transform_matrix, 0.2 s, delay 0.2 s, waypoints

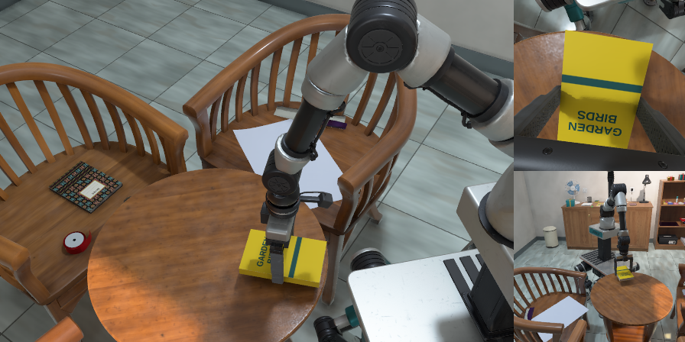R 426 -173 649, 0 0 -100, 40 92 0, 112. Camera 587 546 1680, -11 -69 -72, -98 19 -3
matrix: -0.915 0.403 -0.001 0.426 0.403 0.915 0.000 -0.173 0.001 -0.001 -1.000 0.649; gripper: 0.112

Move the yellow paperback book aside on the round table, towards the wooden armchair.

matrix: -0.918 0.397 -0.002 0.441 0.397 0.918 0.002 -0.257 0.003 0.002 -1.000 0.649; gripper: 0.102
